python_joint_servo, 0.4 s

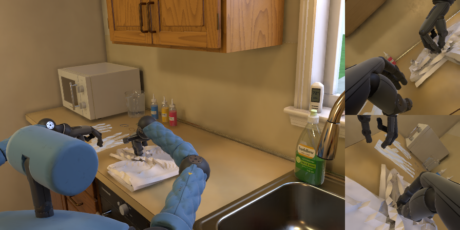R joints 115 16 -82 61 75 -56 15, 788 -53 945, 22 2 -97, 83 53 20, 0, tips 15 41 124, 24 50 125, 6 51 124, -13 42 57. L joints 116 30 -88 56 119 -41 -28, 806 144 969, 30 -31 -90, -64 64 -43, 29, tips 17 -24 123, 26 -70 125, 6 -70 124, -13 -40 67. Torso joints 160. Camera -446 -391 1499, 94 14 -29, 14 -99 -5
right.servo_j([2.000, 0.282, -1.436, 1.056, 1.313, -0.985, 0.256])
right.gripper.move(0.000)
right.move_thumb(0.015, 0.041, 0.124)
right.move_index(0.024, 0.050, 0.125)
right.move_middle(0.006, 0.051, 0.124)
right.move_ring(-0.013, 0.042, 0.057)
left.servo_j([2.017, 0.525, -1.544, 0.983, 2.073, -0.721, -0.495])
left.gripper.move(0.029)
left.move_thumb(0.017, -0.024, 0.123)
left.move_index(0.026, -0.070, 0.125)
left.move_middle(0.006, -0.070, 0.124)
left.move_ring(-0.013, -0.040, 0.067)
torso.move(0.160)

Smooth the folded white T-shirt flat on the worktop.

right.gripper.move(0.035)
right.move_thumb(0.017, 0.021, 0.123)
right.move_index(0.025, 0.073, 0.124)
right.move_middle(0.006, 0.072, 0.124)
right.move_ring(-0.013, 0.041, 0.067)
left.move_ring(-0.013, -0.040, 0.066)
